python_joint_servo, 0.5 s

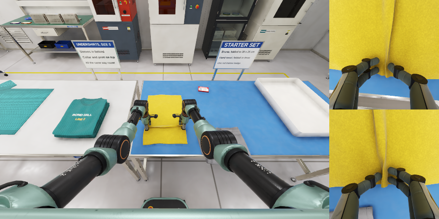R joints 44 -9 29 -3 -71 6, 615 -125 17, 4 7 -100, 100 2 4, 13, tips 0 -14 143, 12 16 146, -12 15 145. L joints 41 -10 34 -4 -73 9, 609 120 18, 5 -6 -100, -100 -2 -4, 17, tips 0 16 144, 12 -18 146, -12 -18 145. Torso joints 824. Base. Head 0 50. Camera 129 0 782, 64 0 -77, 0 -100 0
right.servo_j([0.774, -0.159, 0.505, -0.053, -1.234, 0.100])
right.gripper.move(0.013)
right.move_thumb(0.000, -0.014, 0.143)
right.move_index(0.012, 0.016, 0.146)
right.move_middle(-0.012, 0.015, 0.145)
left.servo_j([0.724, -0.173, 0.592, -0.074, -1.271, 0.152])
left.gripper.move(0.017)
left.move_thumb(0.000, 0.016, 0.144)
left.move_index(0.012, -0.018, 0.146)
left.move_middle(-0.012, -0.018, 0.145)
torso.move(0.824)
base.move(0.000, 0.000, 0.000)
head.move(0.001, 0.874)

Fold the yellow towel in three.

right.servo_j([0.781, -0.158, 0.482, -0.050, -1.224, 0.100])
right.gripper.move(0.032)
right.move_thumb(0.000, -0.025, 0.147)
right.move_index(0.012, 0.023, 0.147)
right.move_middle(-0.012, 0.023, 0.148)
left.servo_j([0.731, -0.170, 0.568, -0.070, -1.260, 0.151])
left.gripper.move(0.028)
left.move_thumb(0.000, 0.022, 0.145)
left.move_index(0.012, -0.020, 0.146)
left.move_middle(-0.012, -0.021, 0.147)
